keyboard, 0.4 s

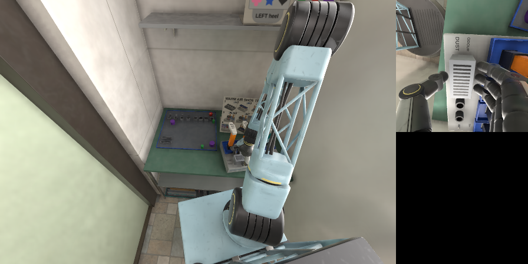R 289 839 472, 0 100 0, -12 0 99, 61, tips 0 -44 176, 30 41 178, 0 41 178, -30 41 177. Base. Camera 952, 0 77 64, 100 0 0

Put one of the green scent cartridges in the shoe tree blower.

> d1 r21
